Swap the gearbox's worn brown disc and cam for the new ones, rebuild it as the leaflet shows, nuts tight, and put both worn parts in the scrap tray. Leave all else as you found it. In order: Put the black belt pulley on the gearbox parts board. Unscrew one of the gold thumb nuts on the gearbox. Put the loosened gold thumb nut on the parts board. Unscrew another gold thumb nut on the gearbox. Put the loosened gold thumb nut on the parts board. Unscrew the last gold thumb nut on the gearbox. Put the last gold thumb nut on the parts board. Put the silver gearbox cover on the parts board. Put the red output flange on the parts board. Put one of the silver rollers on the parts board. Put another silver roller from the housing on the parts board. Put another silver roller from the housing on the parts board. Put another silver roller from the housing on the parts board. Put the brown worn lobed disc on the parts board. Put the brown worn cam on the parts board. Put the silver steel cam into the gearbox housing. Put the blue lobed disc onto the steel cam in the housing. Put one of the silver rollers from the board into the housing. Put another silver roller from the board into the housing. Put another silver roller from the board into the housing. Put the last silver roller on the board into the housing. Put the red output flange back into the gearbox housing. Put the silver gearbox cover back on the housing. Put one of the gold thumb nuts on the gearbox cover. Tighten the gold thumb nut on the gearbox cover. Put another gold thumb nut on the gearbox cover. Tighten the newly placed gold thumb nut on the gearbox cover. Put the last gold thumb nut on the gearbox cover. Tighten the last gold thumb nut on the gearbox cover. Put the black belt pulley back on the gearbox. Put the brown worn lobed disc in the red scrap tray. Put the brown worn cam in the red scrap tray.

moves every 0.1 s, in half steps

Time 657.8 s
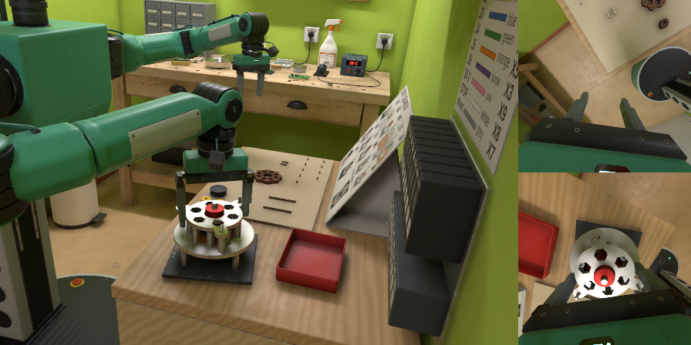C523 R483600427500600500404500473110e419553361 L499580586500600500415500447060e440550653

hold
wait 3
R497482499
R497464499
R497442499
R499430503500500500493
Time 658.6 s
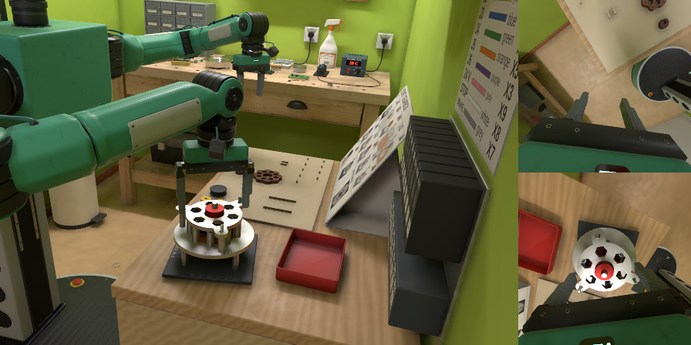C523 R483594427500600500404500473110e419550361 L499580586500600500415500447060e440550653

R501440515500492500500
R503462528500482500500
R506486538500474500494
R506498544500470500500
R505506547500468500494
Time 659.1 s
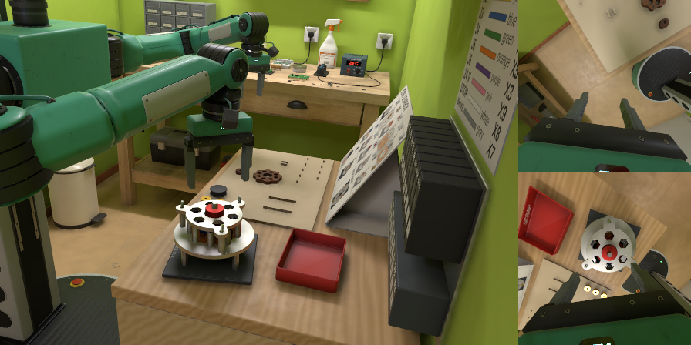C523 R485585435500600500410500457097e425547366 L499580586500600500415500447060e440550653

R507506546502468499500
R507506546502468499494
R507504546500468500500
R507504546499468498494
R507504546499468498500
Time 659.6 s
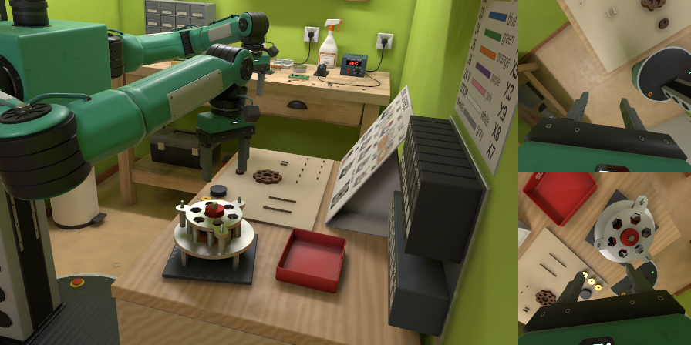C523 R487587448500600500426500432079e434547373 L499580586500600500415500447060e440550653

R505506547500468500494
R505506547502470499500
R507504546502470499494
R507504546500468500500
R506508544500468500494
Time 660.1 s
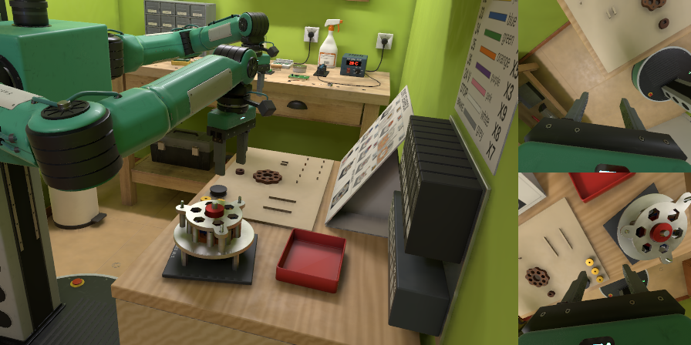C523 R490589460500600500449500414067e441548382 L499580586500600500415500447060e440550653

R506516542500468500500
R508534542500470500494e523510532
R508554544500472500500
R506568536502476499494
R503574522501482497500
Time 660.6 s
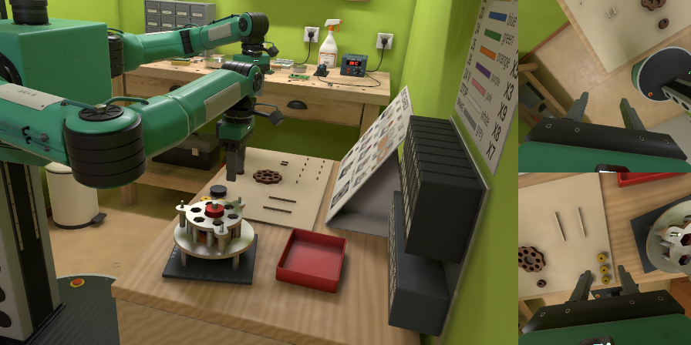C523 R492600472499600500473500404049e447553391 L499580586500600500415500447060e440550653

R501566510501492497494
R499554503
R497540499500500500494
R497526499
R497512499
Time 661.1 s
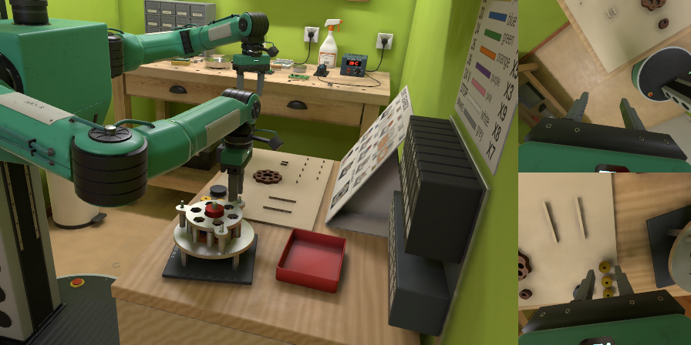C523 R493614473500600500477500403037e448560392 L499580586500600500415500447060e440550653

R497502499
hold
hold
R497498499500500500503
hold
R497498499500500500496
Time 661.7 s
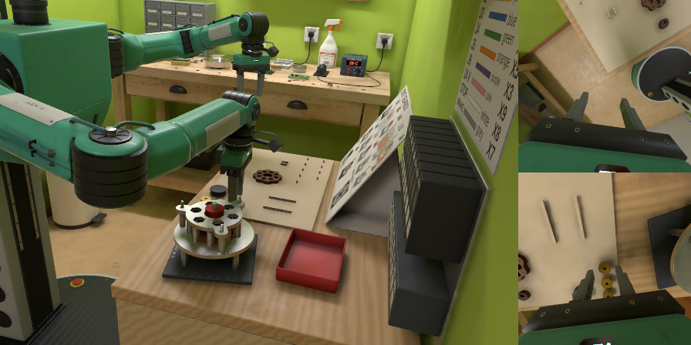C523 R492614473500600500477500403040e448560392 L499580586500600500415500447060e440550653

hold
hold
R497504499
R497510499
R497512499
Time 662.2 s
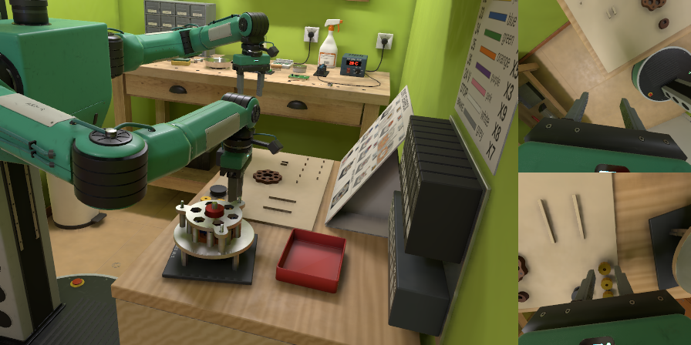C523 R492616473500600500477500403036e447561392 L499580586500600500415500447060e440550653

R499512498
R497512499
R497514499
R497514499
R497512499
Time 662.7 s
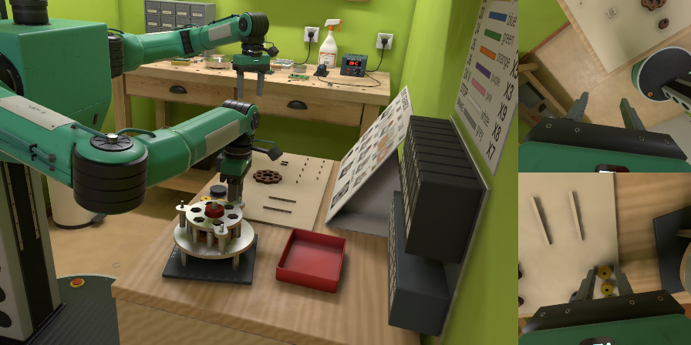C523 R492619473500600500477500403036e447563392 L499580586500600500415500447060e440550653

hold
hold
hold
R497498499500500500496
hold
R497498499500500500496
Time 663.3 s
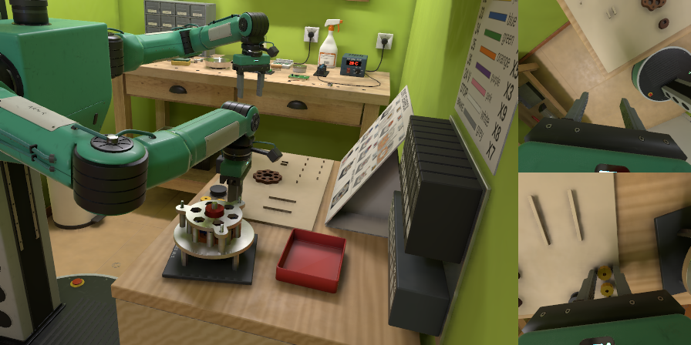C523 R492620473500600500477500403032e447563392 L499580586500600500415500447060e440550653

R497498499499500498496
R497498499499500498496
R499498498502500499496
R499498498502500499496
R497500499500500500496
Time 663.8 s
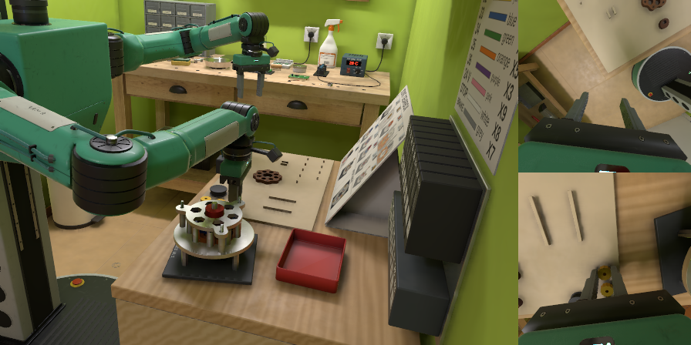C523 R492620473500600500477501403024e447563391 L499580586500600500415500447060e440550653

hold
R498500501500500500496
hold
hold
R497500499
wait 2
R497484499500500500505
R497464497
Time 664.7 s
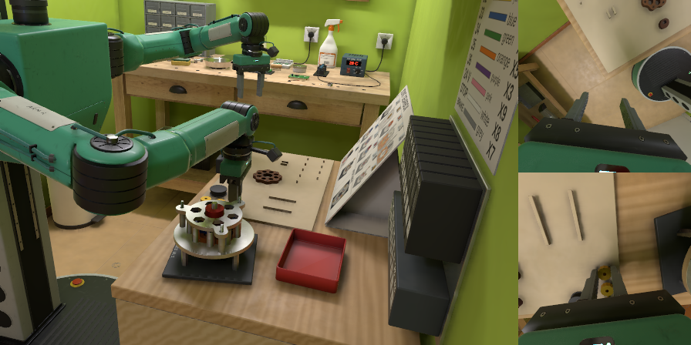C523 R492619473500600500477500403024e447563392 L499580586500600500415500447060e440550653

R499442496
R498430494
R500422487500496500500
R499424479500494500500
R498424475500494500500
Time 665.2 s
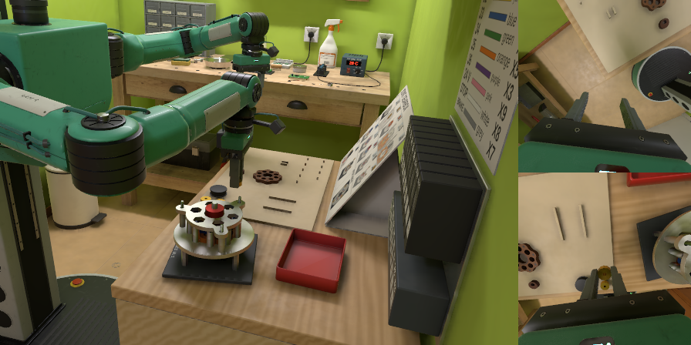C523 R493602471500600500479500402023e447554390 L499580586500600500415500447060e440550653

R497428473500494500500
R499432466500494500500
R501438458500494500500
R502456442500492500500
R504476429500492500500
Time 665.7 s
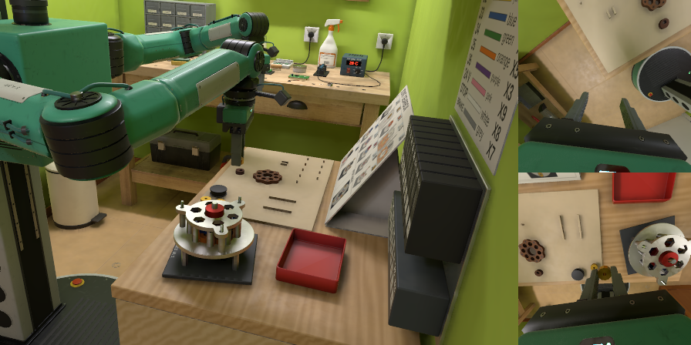C523 R493585461501600500485500401023e443546384 L499580586500600500415500447060e440550653

R504490425500492500500
R504492425500492500500
R504496425500490500500
R504504429500492500500
R501524453498496501500
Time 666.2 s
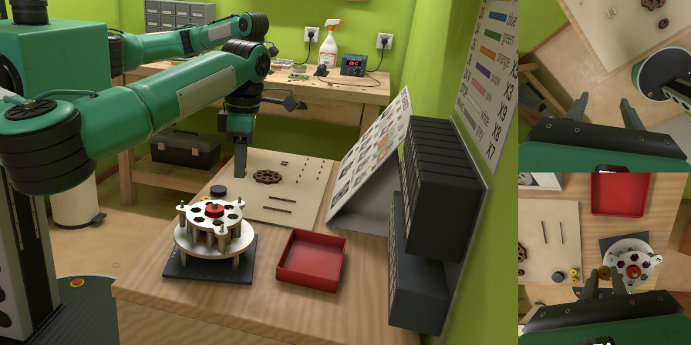C523 R495584441500600501493501400023e433547373 L499580586500600500415500447060e440550653

R499540479498498501500
R499538496
R498526501
R497512499
hold
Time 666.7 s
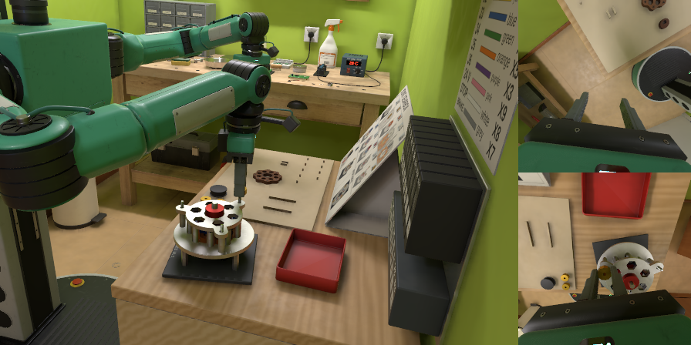C523 R495593439500600500494500400023e432551372 L499580586500600500415500447060e440550653

hold
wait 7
R497500499
R497502499
hold
R498502501
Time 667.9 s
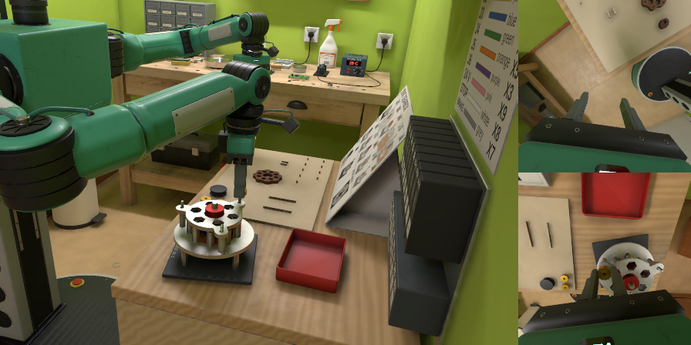C523 R495593439500600500494500400023e432551371 L499580586500600500415500447060e440550653

hold
R497502499
R497502499502500499500
R497502499
R497502499
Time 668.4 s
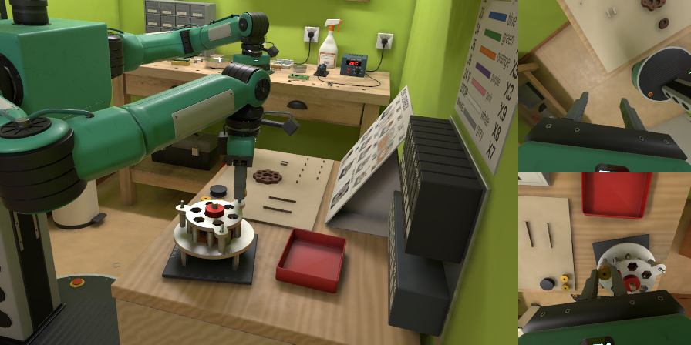C523 R495594439500600501494501400023e432552371 L499580586500600500415500447060e440550653

hold
R496502499
R496502499
R497502499
R497502499
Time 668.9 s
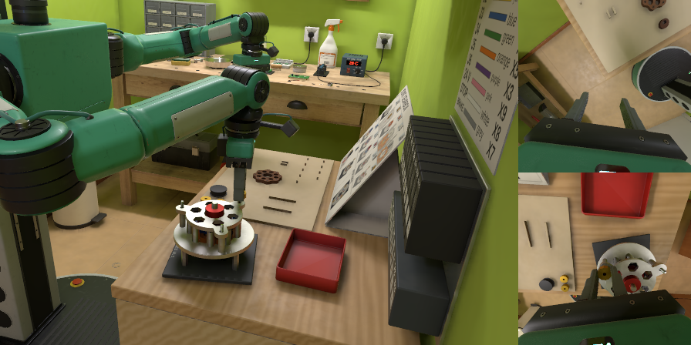C523 R495595439500600501494501400023e432552371 L499580586500600500415500447060e440550653

R498502501
R497502499
R497502499
R497502499
hold
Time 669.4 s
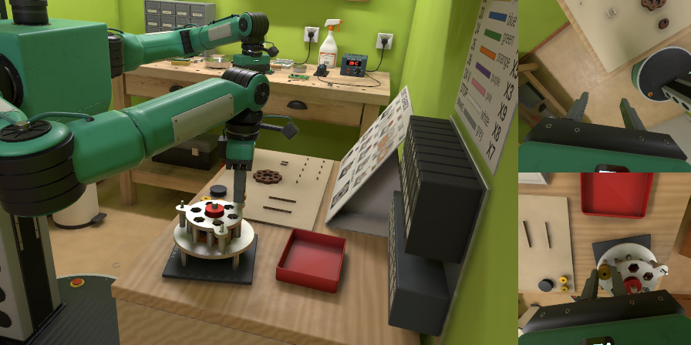C523 R495596439500600501494501400023e432552371 L499580586500600500415500447060e440550653

R498502501
R497498499
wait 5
R498498501
hold
hold
hold
hold
R498498501500500500490
hold
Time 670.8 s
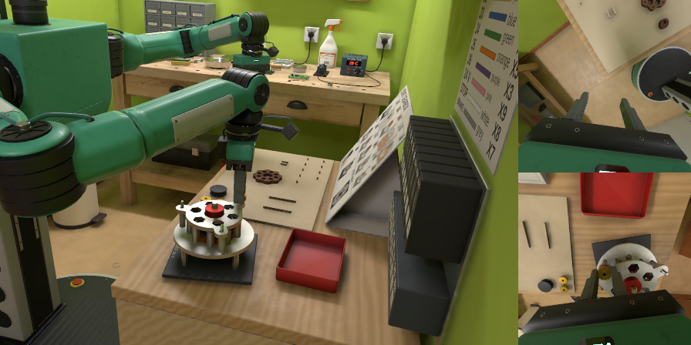C523 R495596439500600500494500400023e432553371 L499580586500600500415500447060e440550653

hold
hold
hold
R498498501500500500505
hold
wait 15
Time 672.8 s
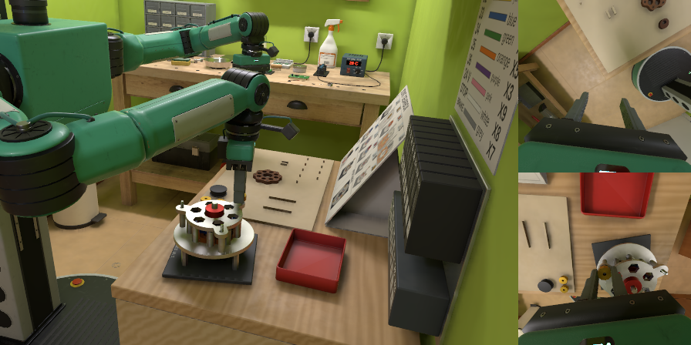C523 R495596439500600500494500400023e432553371 L499580586500600500415500447060e440550653

R498498501500506500500
R498498501500518500500
R498498501500528500500
R498498501500532500500
R498498501500532500500
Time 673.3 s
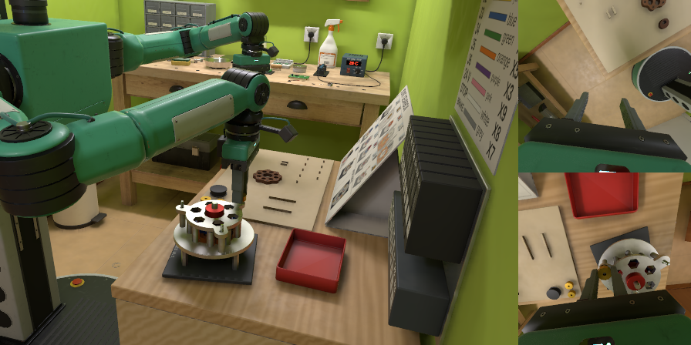C523 R495596439500600500474500403023e432553371 L499580586500600500415500447060e440550653

R498498501500532500500
R498498501500532500500
R498498501500534500500
R498498501500534500500
R498498501500532500500
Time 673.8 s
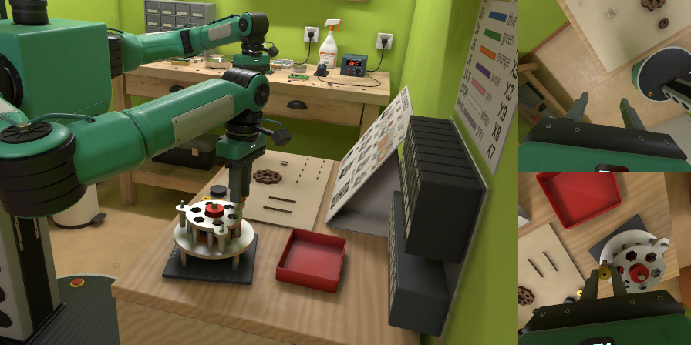C523 R495596439500600500447500415023e432553371 L499580586500600500415500447060e440550653

R498498501500532500500
R498498501500532500500
R497498499500532500500
R497498499500532500500
R497498499500532500500
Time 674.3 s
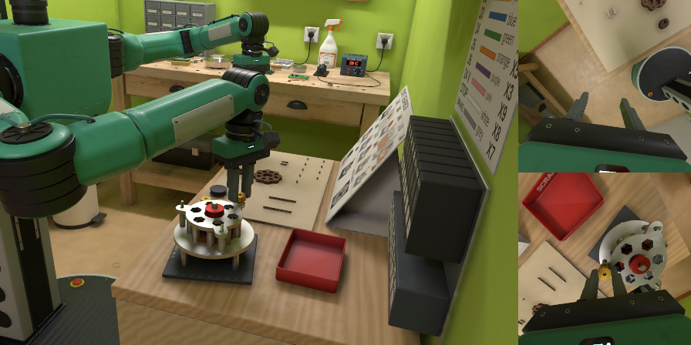C523 R495596439500600500427500432023e432553371 L499580586500600500415500447060e440550653

R500498500500532500500
R500498500500532500500
R500498500502532499500
R498498501502524499500
R498498501500512500500
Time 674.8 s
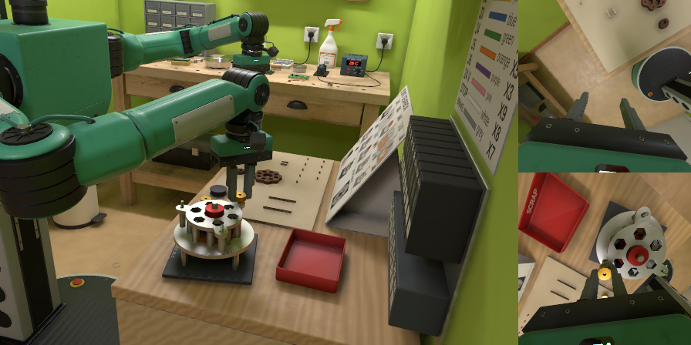C523 R495596439500600500411500455023e432553371 L499580586500600500415500447060e440550653

hold
hold
R498498501500506500500
R500498500502530499500
R500498500502556499500
